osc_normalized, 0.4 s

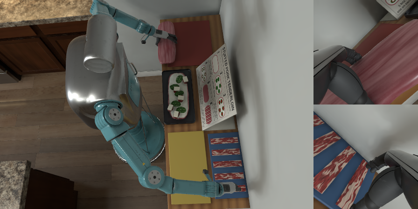R 521 -543 917, 0 0 -100, 100 -7 0, 96, tips 15 -13 123, 21 106 124, 4 106 125. L 338 428 883, 27 -6 -96, -95 16 -28, 96, tips 16 21 118, 22 -111 121, 2 -107 122. Base. Camera 288 -636 2367, -4 39 -92, 99 -11 -9

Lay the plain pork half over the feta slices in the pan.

[0.000, 0.000, 0.000, 0.000, 0.000, 0.000, -1.00, 0.000, 0.000, 0.000, 0.000, 0.000, 0.000, 0.000, 0.000, 0.000, -0.027, 0.009, -0.079, 0.000, 0.000, 0.000, -1.00, 0.000, 0.000, 0.000, 0.000, 0.000, 0.000, 0.000, 0.000, 0.000, 0.000, 0.000, 0.000]
